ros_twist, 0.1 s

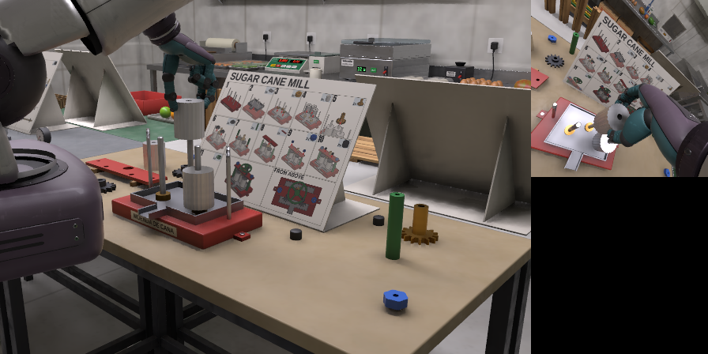R 449 345 232, 0 0 -100, 98 18 0, 50, tips 15 13 124, 24 77 125, 6 78 126, -10 43 56, -22 42 51. Base. Camera -14 -616 391, 53 80 -28, 83 -55 1

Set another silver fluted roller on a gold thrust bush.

twist: {linear: {x: -0.004, y: -0.002, z: -0.045}, angular: {x: 0.00, y: 0.00, z: 0.00}}
gripper: {position: 0.035}
thumb: {thumb_x: 0.000, thumb_y: 0.000, thumb_z: 0.000}
index: {index_x: 0.000, index_y: 0.000, index_z: 0.000}
middle: {middle_x: 0.000, middle_y: 0.000, middle_z: 0.000}
ring: {ring_x: 0.000, ring_y: 0.000, ring_z: 0.000}
little: {little_x: 0.000, little_y: 0.000, little_z: 0.000}
cmd_vel: {linear: {x: 0.000, y: 0.000}, angular: {z: 0.00}}
